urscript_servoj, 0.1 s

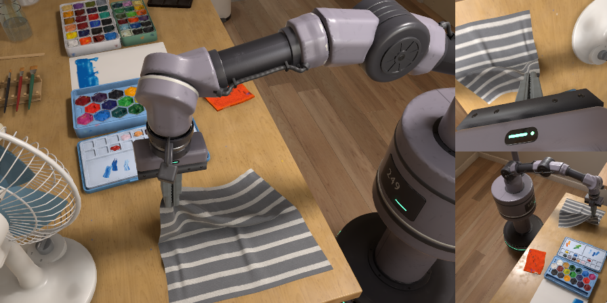R joints -1 60 39 -29 90 -116, 688 1 886, 9 -4 -100, 100 1 9, 2. Torso joints 19. Camera 703 443 1480, -18 -65 -74, -96 27 0
servoj([-0.0173, 1.0499, 0.6803, -0.5063, 1.5740, -2.0178])
rq_move(250)
set_torso([0.019])

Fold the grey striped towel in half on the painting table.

servoj([-0.1849, 1.0779, 0.6825, -0.7603, 1.5552, -1.9129])
rq_move(251)
